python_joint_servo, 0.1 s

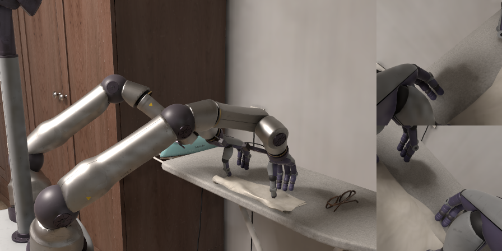R joints -1 51 55 0 44 -36, 704 -246 896, -1 -1 -100, 85 52 -1, 54, tips 17 16 137, 26 88 137, 6 86 138, -15 87 134. L joints -28 56 84 -88 39 100, 688 -36 902, 16 3 -99, -98 -12 -17, 56, tips 16 -17 137, 26 -89 138, 5 -90 138, -15 -90 134. Camera -211 -1342 1488, 46 85 -26, 88 -48 -1
right.servo_j([-0.014, 0.892, 0.955, 0.004, 0.761, -0.633])
right.gripper.move(0.054)
right.move_thumb(0.017, 0.016, 0.137)
right.move_index(0.026, 0.088, 0.137)
right.move_middle(0.006, 0.086, 0.138)
right.move_ring(-0.015, 0.087, 0.134)
left.servo_j([-0.496, 0.979, 1.475, -1.540, 0.678, 1.753])
left.gripper.move(0.056)
left.move_thumb(0.016, -0.017, 0.137)
left.move_index(0.026, -0.089, 0.138)
left.move_middle(0.005, -0.090, 0.138)
left.move_ring(-0.015, -0.090, 0.134)

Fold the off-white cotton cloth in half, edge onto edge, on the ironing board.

right.servo_j([-0.009, 0.888, 0.969, 0.008, 0.751, -0.640])
right.gripper.move(0.061)
right.move_thumb(0.017, 0.009, 0.137)
right.move_index(0.026, 0.088, 0.138)
right.move_middle(0.005, 0.087, 0.138)
right.move_ring(-0.015, 0.089, 0.134)
left.servo_j([-0.501, 0.978, 1.493, -1.559, 0.681, 1.783])
left.gripper.move(0.064)
left.move_thumb(0.018, -0.009, 0.137)
